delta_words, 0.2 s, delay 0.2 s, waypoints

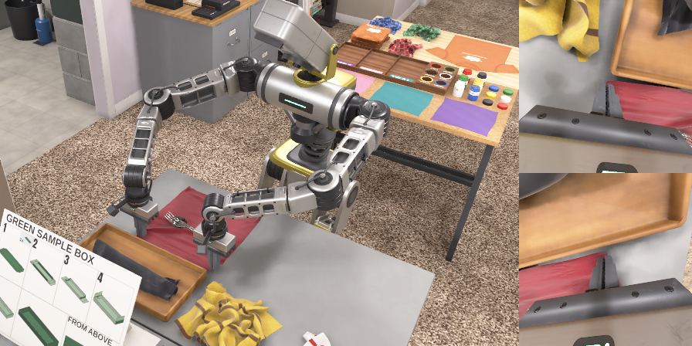R -304 1119 1192, 0 100 0, -85 0 52, 2. L -74 1110 1061, 0 100 0, -86 0 52, 3. Base. Camera 1952, 3 59 80, 100 -5 0

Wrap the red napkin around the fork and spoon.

R left 1 up 4 away 3 tipaway 1 open 3 L left 1 up 2 tipaway 0 open 4 B500500500
